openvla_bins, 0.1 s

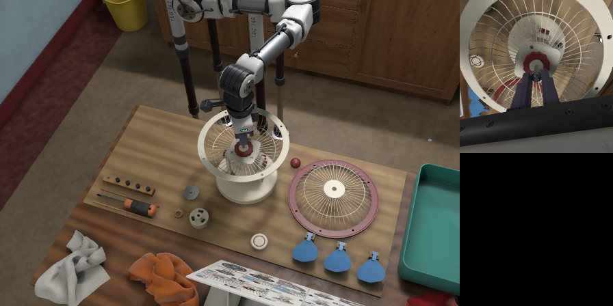R 35 -43 1326, 8 56 83, -15 -81 56, 16. Base. Camera 1297, -8 -56 -83

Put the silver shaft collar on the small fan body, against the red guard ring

128 128 129 128 128 128 32 128 128 128
